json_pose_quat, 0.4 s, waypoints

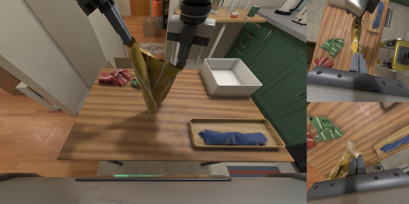R 430 -97 1132, 0 0 -100, -35 -94 0, 2. L 410 72 1221, 0 -42 -91, -100 0 0, 2. Base. Head 0 54. Camera 113 0 1339, 58 0 -81, 0 -100 0
{"right": {"position": [0.430, -0.097, 1.132], "rotation": [0.001, 0.984, -0.176, 0.002], "gripper": 0.002}, "left": {"position": [0.410, 0.072, 1.221], "rotation": [0.152, 0.689, -0.692, 0.155], "gripper": 0.002}, "base": [0.000, 0.000, 0.000], "head": [0.000, 0.948]}

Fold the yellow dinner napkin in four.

{"right": {"gripper": 0.020}, "left": {"position": [0.411, 0.072, 1.221], "gripper": 0.003}}
